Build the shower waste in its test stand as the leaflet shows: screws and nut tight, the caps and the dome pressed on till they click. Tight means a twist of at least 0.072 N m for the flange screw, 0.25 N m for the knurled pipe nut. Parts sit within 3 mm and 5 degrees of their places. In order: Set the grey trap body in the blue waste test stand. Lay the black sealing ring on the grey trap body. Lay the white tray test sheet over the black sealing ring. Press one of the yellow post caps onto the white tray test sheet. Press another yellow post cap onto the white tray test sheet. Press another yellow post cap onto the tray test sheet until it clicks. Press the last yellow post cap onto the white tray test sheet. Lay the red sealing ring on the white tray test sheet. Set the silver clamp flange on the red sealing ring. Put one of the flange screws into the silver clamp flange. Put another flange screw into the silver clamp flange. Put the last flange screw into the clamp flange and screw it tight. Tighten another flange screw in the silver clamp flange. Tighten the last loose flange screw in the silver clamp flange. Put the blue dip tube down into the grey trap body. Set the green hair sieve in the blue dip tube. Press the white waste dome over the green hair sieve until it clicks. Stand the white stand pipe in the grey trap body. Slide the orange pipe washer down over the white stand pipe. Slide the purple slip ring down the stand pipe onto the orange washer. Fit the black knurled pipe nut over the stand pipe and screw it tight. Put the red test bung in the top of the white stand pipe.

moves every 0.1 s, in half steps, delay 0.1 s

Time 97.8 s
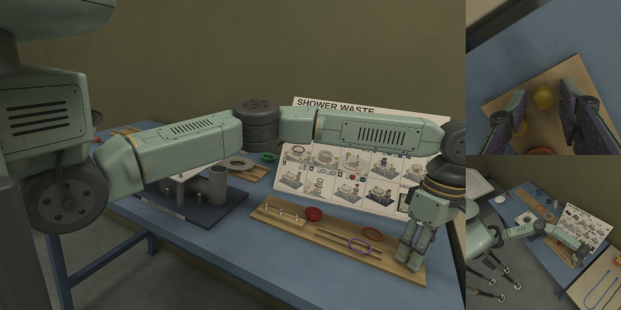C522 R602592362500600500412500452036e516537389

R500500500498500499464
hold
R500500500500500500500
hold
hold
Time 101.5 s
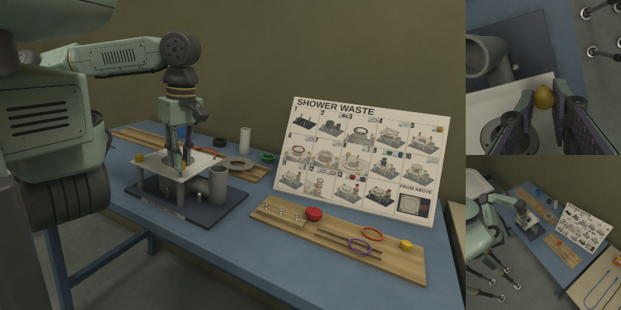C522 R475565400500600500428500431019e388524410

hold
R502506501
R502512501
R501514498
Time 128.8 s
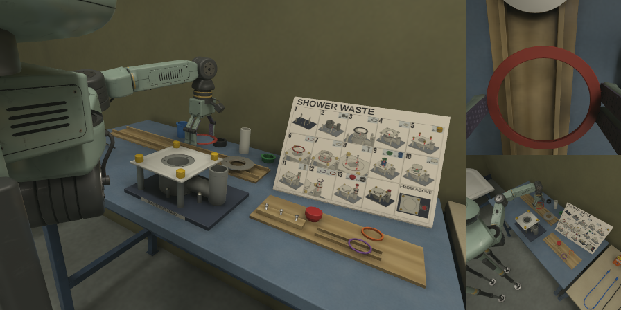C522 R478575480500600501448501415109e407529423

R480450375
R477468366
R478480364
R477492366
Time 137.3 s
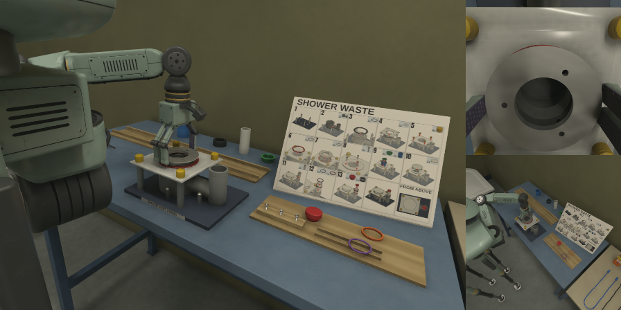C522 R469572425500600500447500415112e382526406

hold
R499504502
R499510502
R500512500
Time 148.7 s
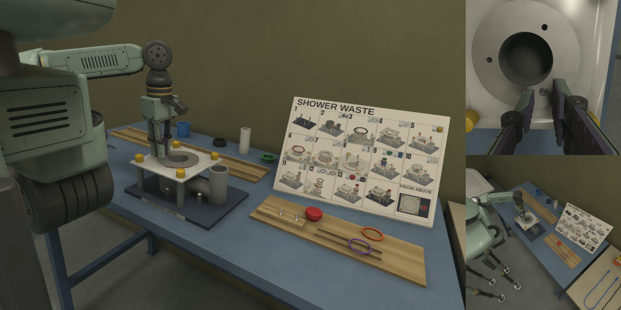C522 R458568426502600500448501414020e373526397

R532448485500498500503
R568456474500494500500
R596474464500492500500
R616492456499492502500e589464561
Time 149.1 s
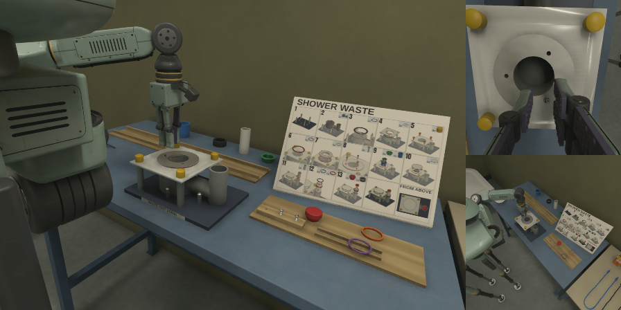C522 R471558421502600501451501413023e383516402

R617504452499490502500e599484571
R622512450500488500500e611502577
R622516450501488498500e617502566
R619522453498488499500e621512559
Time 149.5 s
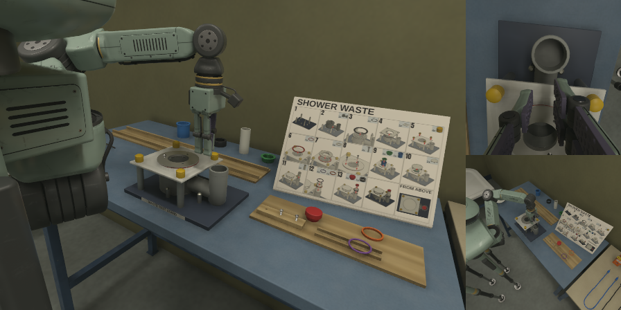C522 R492560412500600501457501410023e400514413

R618524455500488500500e627512549
R616532454500488500500e629526543
R616540454501488498500e627522530
R609552458499490497500e613516516
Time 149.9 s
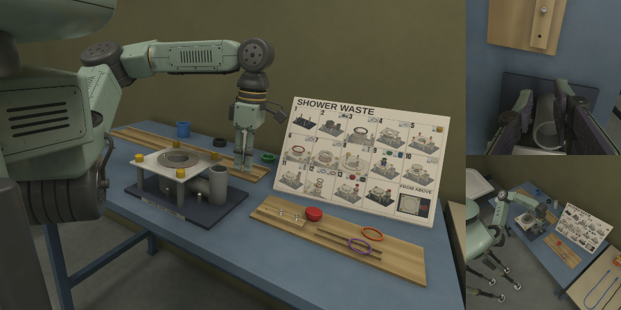C522 R520567401499600500466500406023e434518425

R597560463501490498500e601512506
R573568470501492498500
R548568482
R521552494499498497500
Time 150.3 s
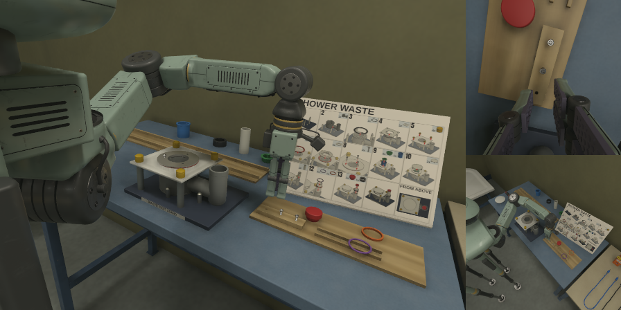C522 R536580395499600500471500404023e451521426

R509536499
R502518501
R500506500
hold
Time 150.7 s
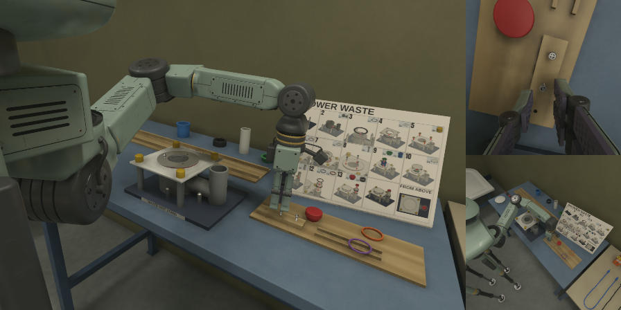C522 R537584395500600500472500404023e452523427

hold
R499508502
R499516502
R497520501
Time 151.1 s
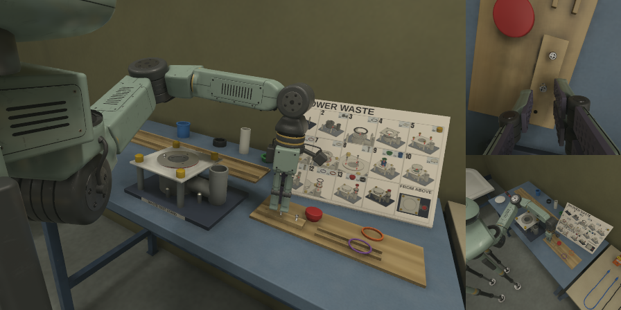C522 R537586395500600500472500404023e452524427

R498518499
hold
R500504500
hold
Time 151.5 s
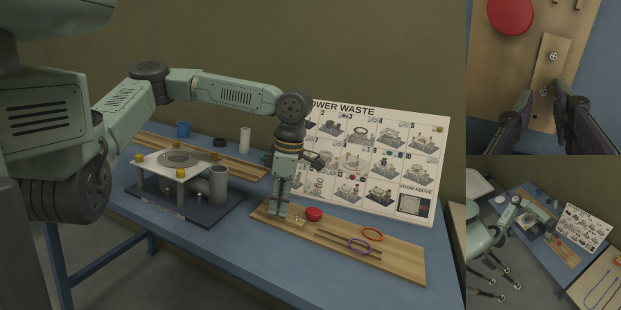C522 R536588395500600500472500404023e452525428

R500502500500500500477
hold
R500500500
hold
hold
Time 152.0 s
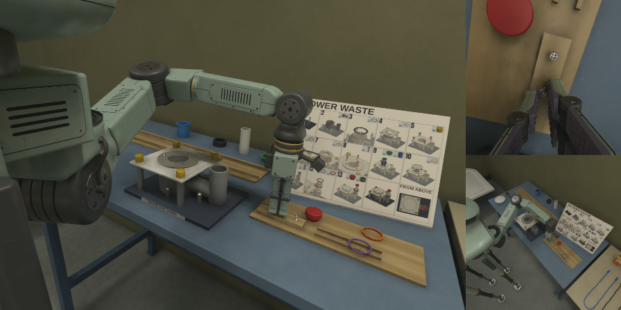C522 R536588395500600500472500404008e452525428

hold
hold
hold
hold
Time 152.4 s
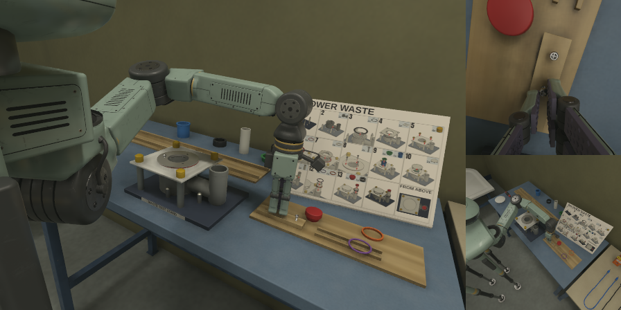C522 R536588395500600500472500404008e452525428

hold
R500486500
R499470502500498500500
R489446507500492500500
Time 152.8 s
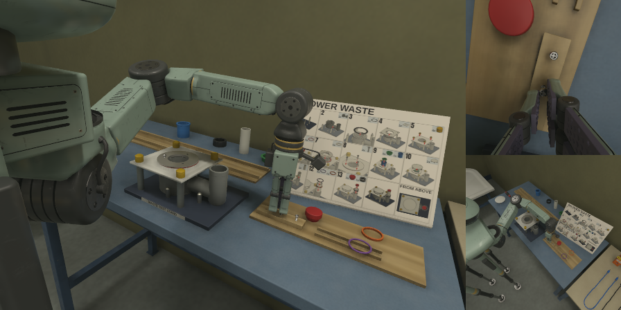C522 R536587395500600500472500404007e452525427

R472430514500486500500e469486498
R446424530500474500500e442498504
R422432544499464502500e418492500
R403440556499454502500e394480490
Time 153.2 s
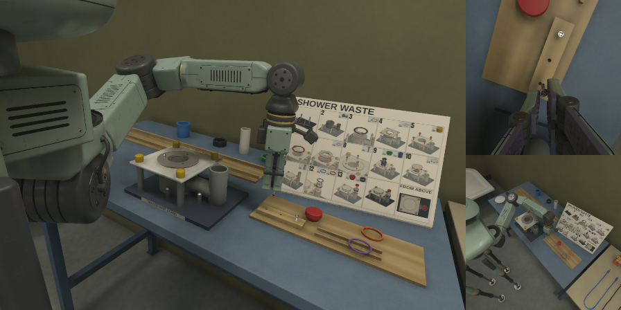C522 R526571401501600500489500401007e440521427

R398448561499450502500e386478481
R392454565499444502500e382482474
R390458565499442502500
R391466563499444502500
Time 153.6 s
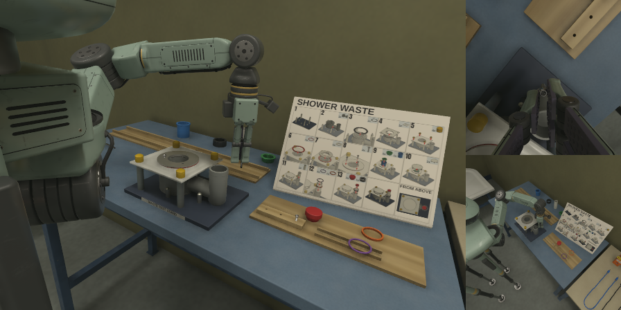C522 R505561413501600500527499404007e416518422

R389470567499444502500
R391480563499450502500
R396490560501456503500
R411510553501464503500
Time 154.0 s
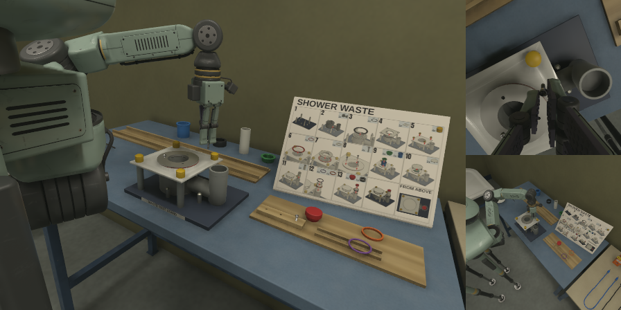C522 R482556426501600500559499419007e395517412

R434526539500476500500e450508467
R463532522500486500500e468504477
R482526509502492501500
R497516501
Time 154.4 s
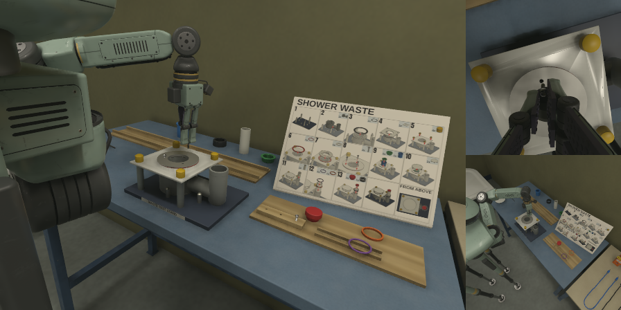C522 R473561432501600500569499428007e387519407

hold
R500500500
hold
hold
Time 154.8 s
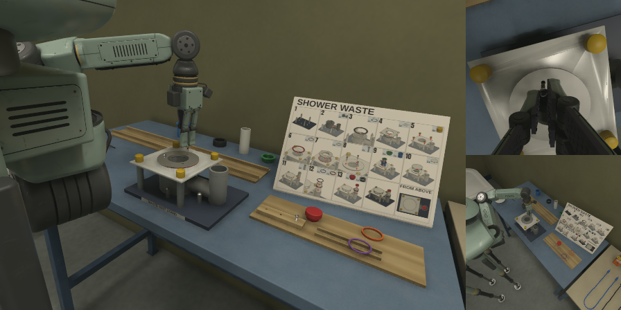C522 R473562432501600500569500428007e387519407

hold
R500506500498500499500
R502510501
R502512501
R500512500499500497500
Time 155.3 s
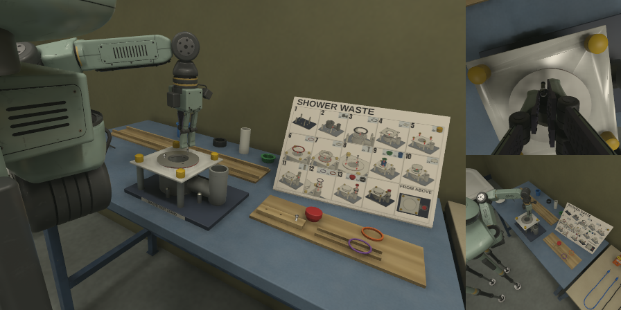C522 R473564432501600500569499428007e387520407

R500510500
R499508502
R500506500
R500504500
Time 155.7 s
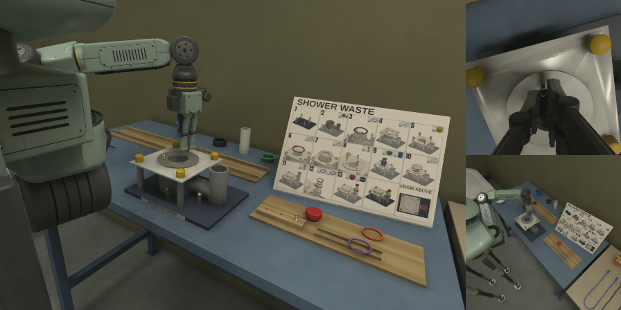C522 R473566432502600499569498428007e386521408

hold
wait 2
R500502500
R500506500
R500508500
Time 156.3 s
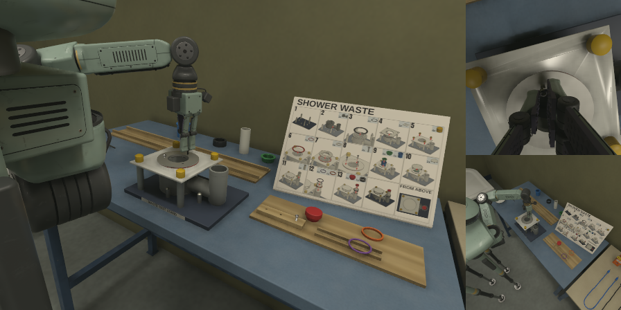C522 R473566432502600499569498428007e386521408

R500508500
R501508498
R501506498
hold
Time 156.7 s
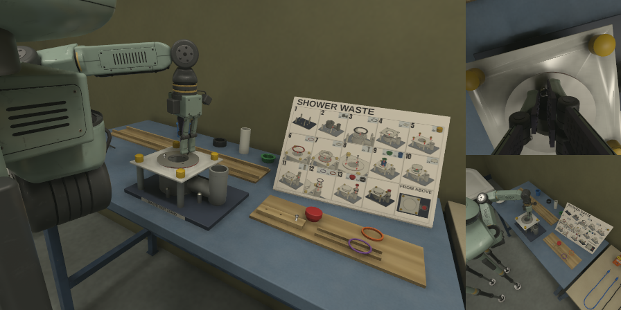C522 R473568432502600499569498428007e386522408

hold
R500504500
R500508500
R500508500
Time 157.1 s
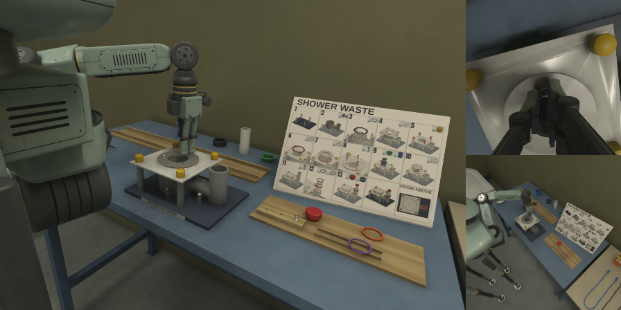C522 R473569432502600499569498428007e386523408

R500508500
hold
hold
R499502502499500502514
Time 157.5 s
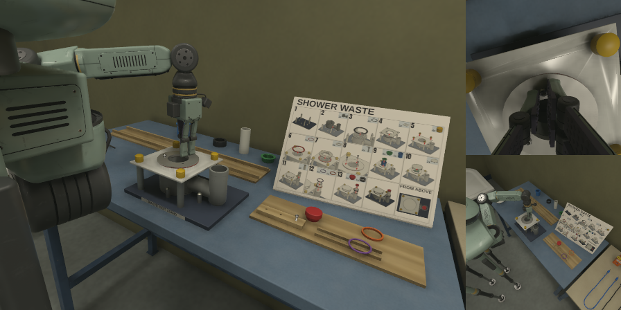C522 R473570432502600499569498428007e386523408

R499502502500500500512
R500502500500500500500
hold
hold
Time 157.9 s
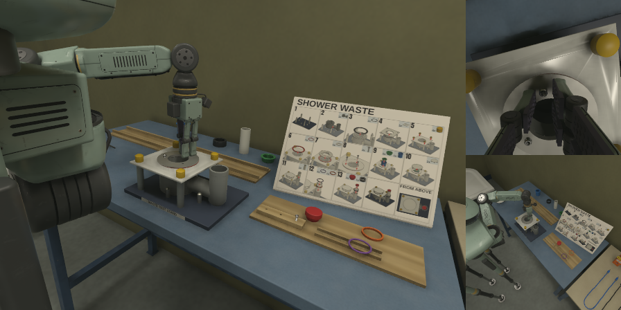C522 R473570432502600499569498428019e386523408

hold
R500488500
R503474499
R513458492500494500500
R529450482500486500503
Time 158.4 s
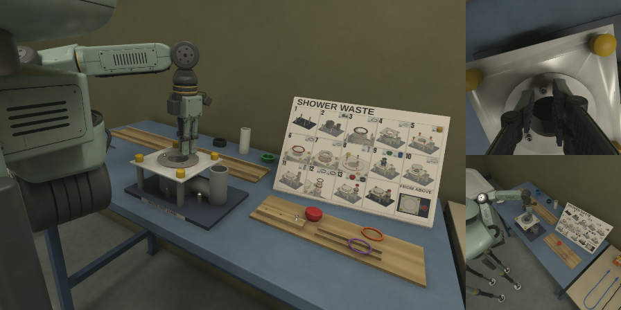C522 R473566432502600499569498428020e387520408

R560460465500476500500
R588478449500466500500e571472534
R604498440501456503500e589498555
R609510437500448500500e602516561
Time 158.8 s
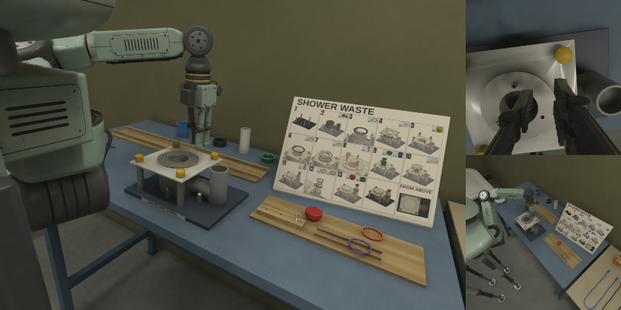C522 R487559423501600500582499443023e401514414

R610518435500442500500e606504548
R611522433500438500500e615506542
R611526432500436500500e624516539
R611532433498436499500e623514528
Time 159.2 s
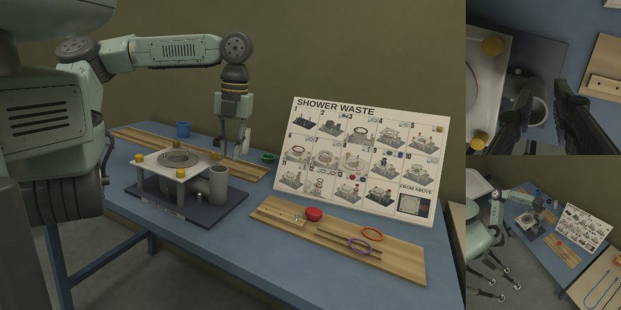C522 R510563410500600500598500481023e425516424

R610534435501438498500e625516518
R608538435501442498500e622512507
R607544437501446498500e619510497
R595550447501454498500e609528496
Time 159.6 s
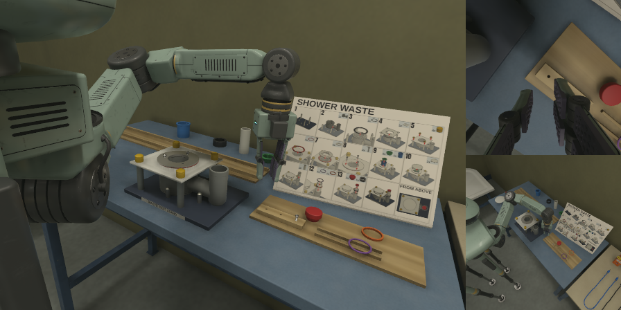C522 R530569398500600500598500519023e445518426

R575554458499464497500e585540499
R552554471499474497500e558532498
R528546484499484497500
R510532495501492498500
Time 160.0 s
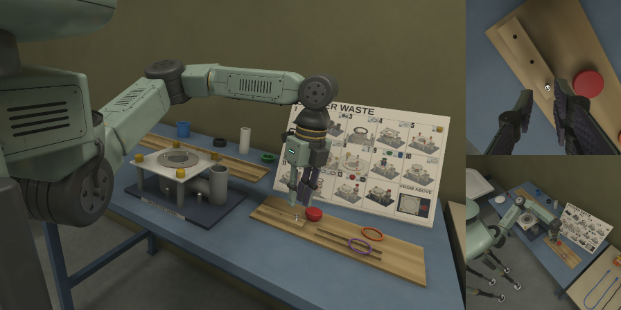C522 R546580388499600500589500545023e464524425

R502518501
hold
hold
hold
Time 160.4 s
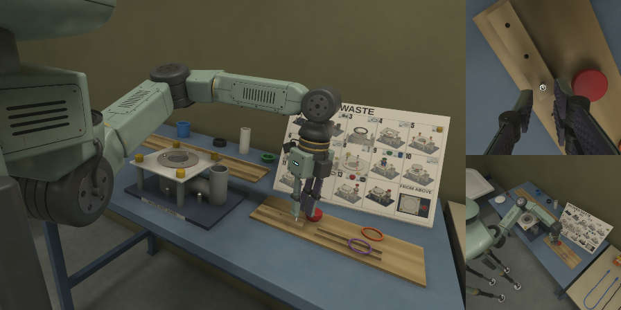C522 R548584388500600500588500548023e465525425

R500508500
R500516500
R500520500
R498516499
R498510499
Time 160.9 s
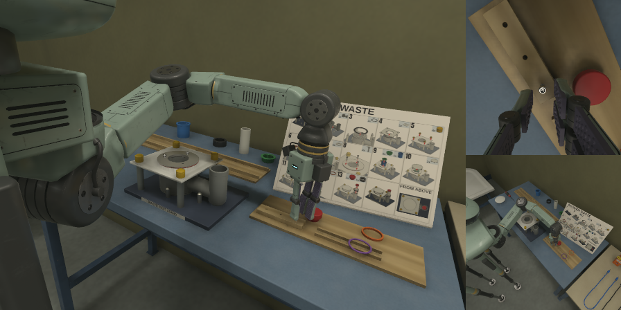C522 R548587388500600500588500548023e465526425

hold
hold
R502500501500500500477
hold
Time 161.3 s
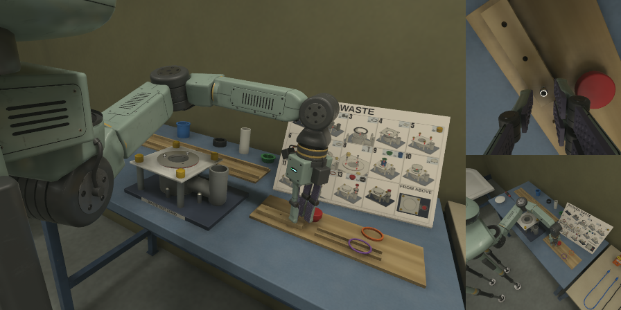C522 R547588388500600500588500548023e465527425

R500500500
hold
hold
hold
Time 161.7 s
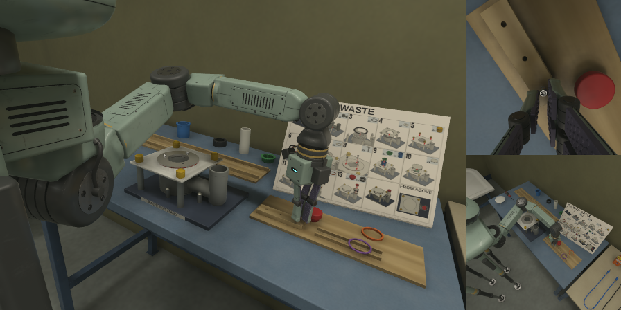C522 R547588388500600500588500548008e465527425

hold
hold
hold
hold
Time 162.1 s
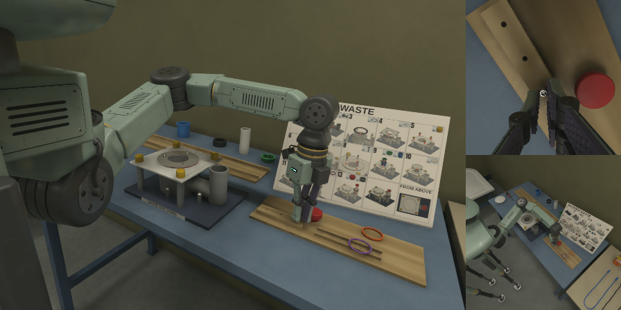C522 R548588388500600500588500548008e465527425

R500486500
R497468501
R485444506500496500500
R468430513499492502500
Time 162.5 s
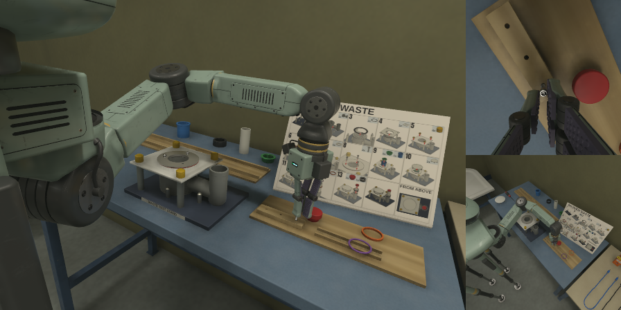C522 R547584388500600500588500548007e465525425

R437424523499484502500
R411430534500478500500e405474506
R389438541500474500500
R382448545499472502500
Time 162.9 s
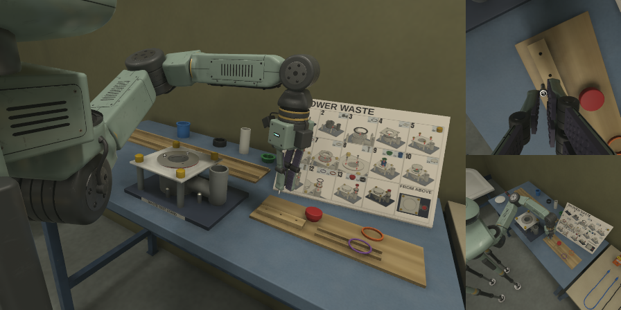C522 R530567394501600501580499560007e445518425

R381456549499470502500
R381462549499468502500e371496482
R377466548499468502500e372504474
R375472547499470504500e374510467
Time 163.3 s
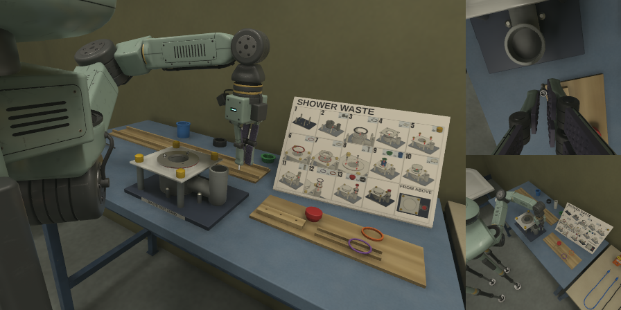C522 R505559404501600501564499577007e418516422

R377480548499472504500
R381490547499474502500e379498439
R398508540499480502500e396498438
R423524529499486502500
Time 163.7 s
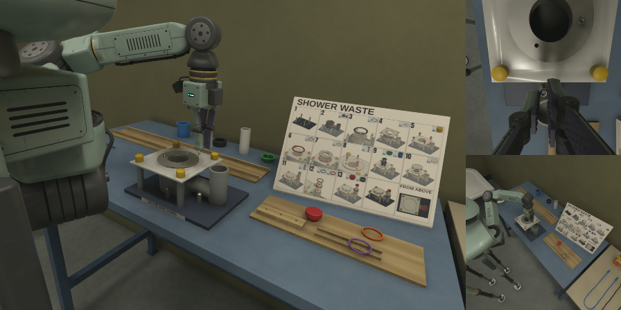C522 R481557413501600500549499587007e393517411

R458532518
R484530510499496502500
R497518501
hold
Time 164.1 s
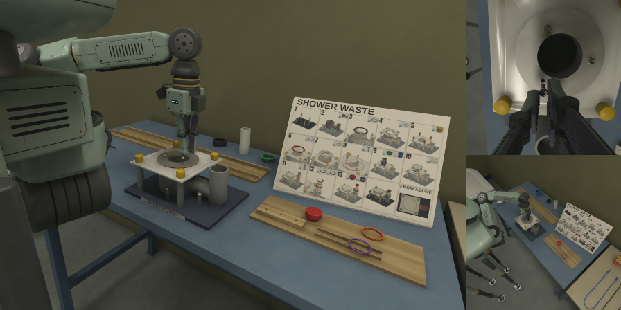C522 R475562416500600500546500589007e388521408

R500500500
hold
hold
R500506500503500499500
R498510499504500499500
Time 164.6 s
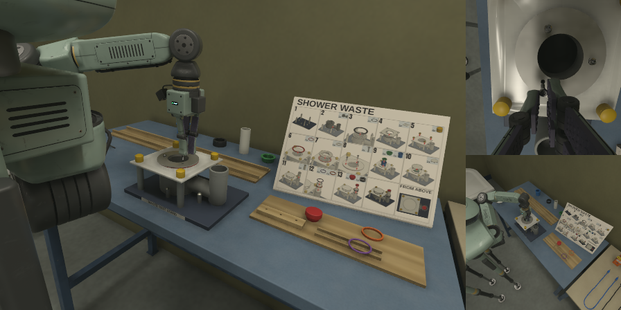C522 R475562416500600500546500589007e388521408

R497512501
R499512502
R500510500
R500508500
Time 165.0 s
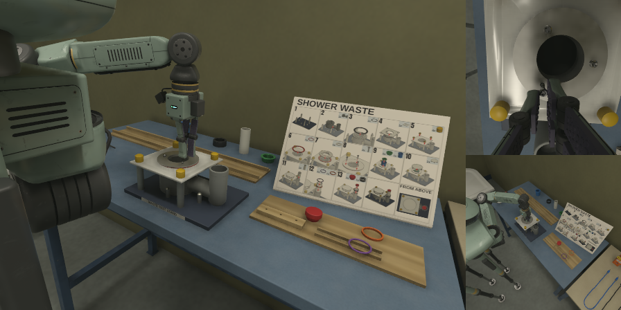C522 R475565416500600502546498589007e387521408

hold
R500504500
hold
hold
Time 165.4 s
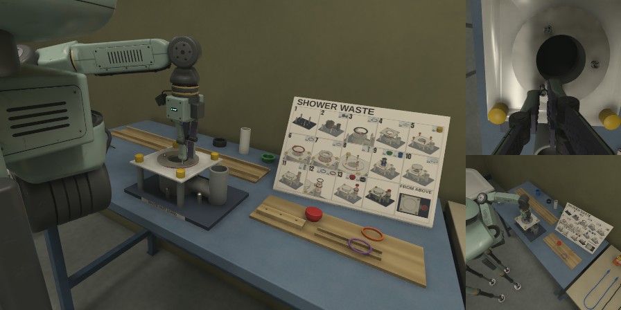C522 R475566416500600502546498589007e387522408

hold
R498504499
R499506497
R501508498
R500508500
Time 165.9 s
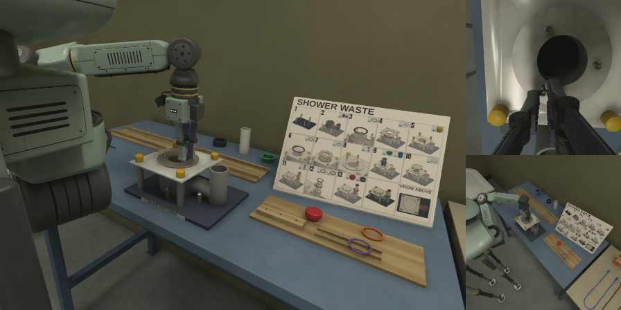C522 R475567416500600502546498589007e386522408

R500508500
R500508500
hold
R500508500500500500500
hold
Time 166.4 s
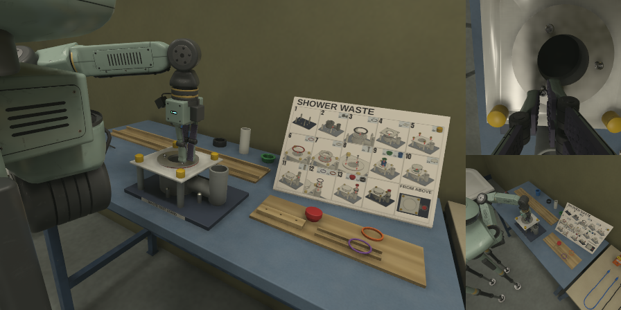C522 R475567415500600502546498589007e386522408

hold
R500504500
R500500500
R500498500
R500494500
hold
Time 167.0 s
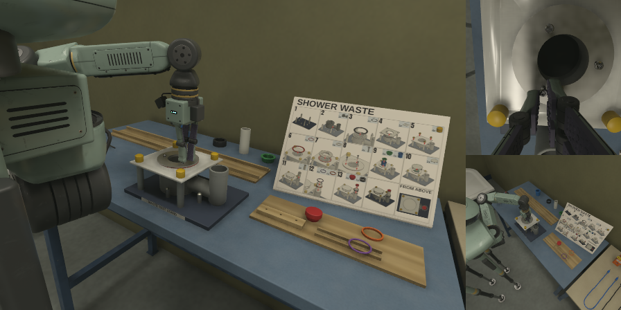C522 R475567415500600502546498589007e386522408

hold
hold
R500502500
R500506500
R500508500
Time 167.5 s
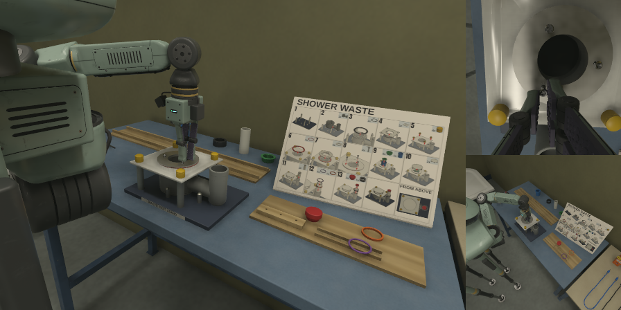C522 R475567415500600502546498589007e386522408

R500508500
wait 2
R500504500
R500500500
R500496500
R500494500
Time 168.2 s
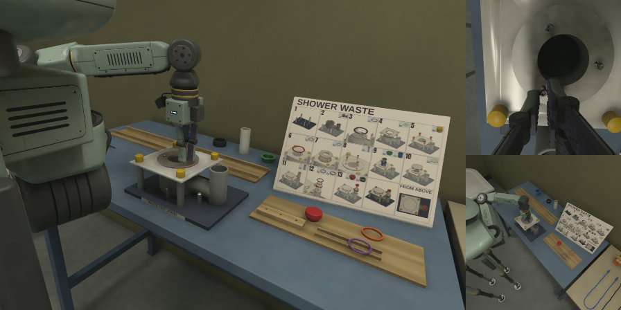C522 R475567415500600502546498589007e386522408

hold
R500498500
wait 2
R502502501
R502506501
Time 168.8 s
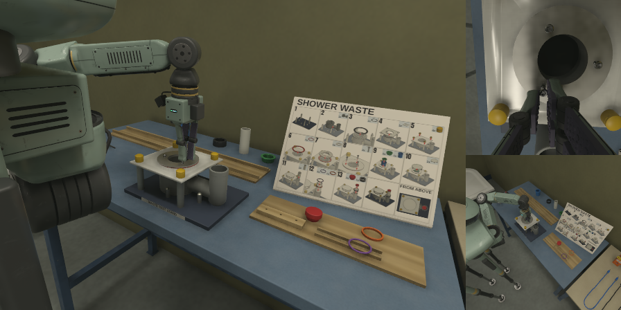C522 R475566415500600502546498589007e386522408

R502508501
R500508500e499510504
R500506500
hold
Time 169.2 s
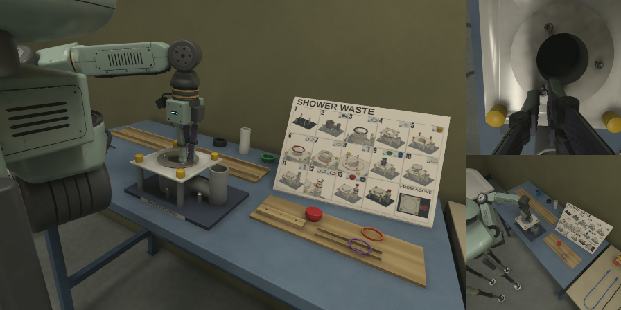C522 R475568416500600502546498589007e386523408

hold
hold
R500502500
R499506502
R497508501
